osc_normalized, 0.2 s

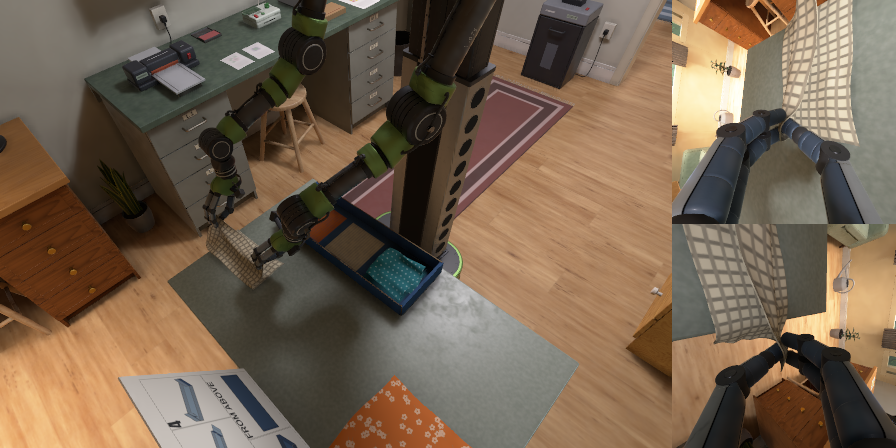R 636 -177 64, 65 19 -73, 74 5 67, 0, tips 0 -5 146, 12 5 147, -12 6 148. L 620 37 64, 63 -40 -66, -74 -5 -67, 0, tips 0 5 147, 12 -6 147, -12 -5 148. Base. Camera 828 678 950, -38 -52 -77, -75 65 -7

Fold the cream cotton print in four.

[-0.057, -0.007, -0.076, -0.009, 0.052, -0.002, 1.00, 0.000, 0.000, 0.000, 0.000, 0.000, 0.000, 0.000, 0.000, 0.000, -0.055, -0.005, -0.076, -0.009, 0.053, 0.000, 0.99, 0.000, 0.000, 0.000, 0.000, 0.000, 0.000, 0.000, 0.000, 0.000, 0.000, 0.000, 0.000]
